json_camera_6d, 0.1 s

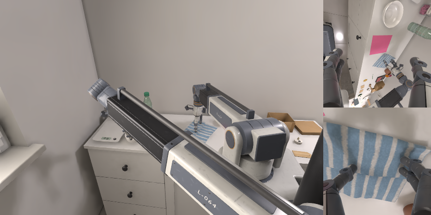R 227 117 1197, 4 90 44, 34 -43 84, 83, tips 0 -48 145, 12 52 146, -12 52 146. L -132 65 851, 33 51 79, -10 -82 57, 126, tips 0 75 145, 12 -74 147, -12 -74 147. Camera 1478, -5 -89 -46
{"right": {"position": [0.227, 0.117, 1.197], "rotation": [-0.938, -0.119, 0.326, 0.344, -0.429, 0.835], "gripper": 0.083, "thumb": [0.000, -0.048, 0.145], "index": [0.012, 0.052, 0.146], "middle": [-0.012, 0.052, 0.146]}, "left": {"position": [-0.132, 0.065, 0.851], "rotation": [-0.938, 0.267, 0.222, -0.098, -0.817, 0.568], "gripper": 0.126, "thumb": [0.000, 0.075, 0.145], "index": [0.012, -0.074, 0.147], "middle": [-0.012, -0.074, 0.147]}}

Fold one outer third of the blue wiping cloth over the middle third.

{"right": {"position": [0.225, 0.120, 1.195], "rotation": [-0.938, -0.119, 0.325, 0.344, -0.422, 0.839], "gripper": 0.093, "thumb": [0.000, -0.053, 0.145], "index": [0.012, 0.059, 0.146], "middle": [-0.012, 0.059, 0.146]}, "left": {"position": [-0.132, 0.065, 0.851], "rotation": [-0.938, 0.267, 0.222, -0.098, -0.817, 0.568], "gripper": 0.126, "thumb": [0.000, 0.075, 0.145], "index": [0.012, -0.074, 0.147], "middle": [-0.012, -0.074, 0.147]}}
